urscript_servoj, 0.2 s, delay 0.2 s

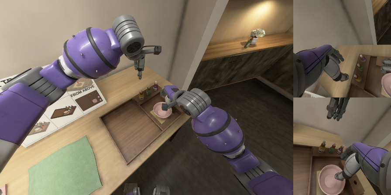R joints 43 28 -34 128 12 -80 42, 477 -71 115, 19 16 -97, 97 12 21, 56, tips 15 10 125, 21 81 126, 4 81 125, -13 81 122. L joints 96 28 -63 106 42 -96 63, 556 52 229, 1 1 -100, -100 1 -1, 48, tips 15 -15 124, 22 -78 125, 4 -78 125, -12 -79 122. Torso joints 442. Base. Head 3 51. Camera 158 4 521, 63 3 -77, 5 -100 0
servoj([0.7502, 0.4843, -0.5896, 2.2426, 0.2083, -1.4041, 0.7266]) # right
rq_move(105) # right
set_thumb([0.015, 0.010, 0.125]) # right
set_index([0.021, 0.081, 0.126]) # right
set_middle([0.004, 0.081, 0.125]) # right
set_ring([-0.013, 0.081, 0.122]) # right
servoj([1.6698, 0.4847, -1.1009, 1.8510, 0.7310, -1.6822, 1.0938]) # left
rq_move(128) # left
set_thumb([0.015, -0.015, 0.124]) # left
set_index([0.022, -0.078, 0.125]) # left
set_middle([0.004, -0.078, 0.125]) # left
set_ring([-0.012, -0.079, 0.122]) # left
set_torso([0.442])
set_base([0.000, 0.000, 0.0000])
set_head([0.0491, 0.8829])

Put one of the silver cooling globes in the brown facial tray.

servoj([0.6566, 0.3182, -0.5925, 2.2415, -0.2000, -1.4871, 1.0236]) # right
rq_move(129) # right
set_thumb([0.015, 0.017, 0.125]) # right
set_index([0.021, 0.077, 0.126]) # right
set_middle([0.004, 0.078, 0.125]) # right
servoj([1.6710, 0.4840, -1.1006, 1.8507, 0.7311, -1.6832, 1.0939]) # left
rq_move(127) # left
set_middle([0.004, -0.079, 0.125]) # left
set_base([0.000, 0.000, -0.0001])
